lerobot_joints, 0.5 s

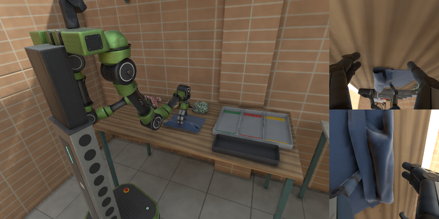R joints -2 19 89 3 -96 167, 537 -213 46, -45 -13 -88, -85 -24 47, 87, tips 0 -56 145, 12 48 147, -12 48 147. L joints -25 -8 116 -12 -64 -129, 469 12 47, 12 -40 -91, 96 27 1, 105, tips 0 62 146, 12 -60 147, -12 -60 147. Torso joints 651. Base. Camera -375 -928 771, 63 62 -47, 66 -74 -8
{"right_j1.pos": -2.4, "right_j2.pos": 19.0, "right_j3.pos": 88.6, "right_j4.pos": 2.6, "right_j5.pos": -95.5, "right_j6.pos": 166.9, "right_grip.pos": 69, "right_thumb_x.pos": 0.0, "right_thumb_y.pos": -55.8, "right_thumb_z.pos": 145.4, "right_index_x.pos": 11.5, "right_index_y.pos": 47.9, "right_index_z.pos": 147.1, "right_middle_x.pos": -11.5, "right_middle_y.pos": 47.9, "right_middle_z.pos": 146.8, "left_j1.pos": -25.4, "left_j2.pos": -7.8, "left_j3.pos": 116.5, "left_j4.pos": -12.0, "left_j5.pos": -63.8, "left_j6.pos": -128.7, "left_grip.pos": 83, "left_thumb_x.pos": 0.0, "left_thumb_y.pos": 61.7, "left_thumb_z.pos": 145.9, "left_index_x.pos": 11.5, "left_index_y.pos": -60.3, "left_index_z.pos": 146.9, "left_middle_x.pos": -11.5, "left_middle_y.pos": -60.1, "left_middle_z.pos": 146.8, "t1.pos": 650.7, "forward.pos": 0.0, "left.pos": 0.0, "turn_left.pos": 0.0}

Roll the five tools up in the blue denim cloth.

{"right_j1.pos": -0.9, "right_j2.pos": 12.6, "right_j3.pos": 97.9, "right_j4.pos": 4.0, "right_j5.pos": -95.5, "right_j6.pos": 165.9, "right_grip.pos": 87, "right_thumb_x.pos": 0.0, "right_thumb_y.pos": -66.9, "right_thumb_z.pos": 144.2, "right_index_x.pos": 11.5, "right_index_y.pos": 59.8, "right_index_z.pos": 146.2, "right_middle_x.pos": -11.5, "right_middle_y.pos": 59.8, "right_middle_z.pos": 146.9, "left_j1.pos": -25.4, "left_j2.pos": -7.7, "left_j3.pos": 116.4, "left_j4.pos": -12.0, "left_j5.pos": -63.8, "left_j6.pos": -128.7, "left_grip.pos": 83, "left_thumb_x.pos": 0.0, "left_thumb_y.pos": 62.0, "left_thumb_z.pos": 145.8, "left_index_x.pos": 11.5, "left_index_y.pos": -60.7, "left_index_z.pos": 146.9, "left_middle_x.pos": -11.5, "left_middle_y.pos": -60.5, "left_middle_z.pos": 146.8, "t1.pos": 650.7, "forward.pos": 0.0, "left.pos": 0.0, "turn_left.pos": 0.0}
